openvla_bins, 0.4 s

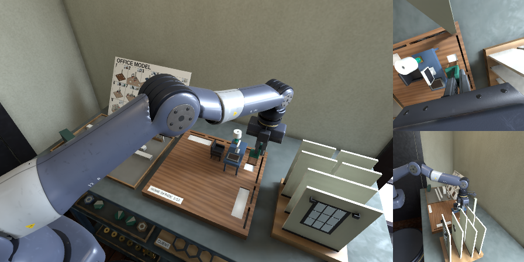R 219 68 725, -2 76 64, 91 27 -30, 7. Base. Camera 660, 1 -76 -65

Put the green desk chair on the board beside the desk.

130 142 145 128 128 128 11 128 128 128
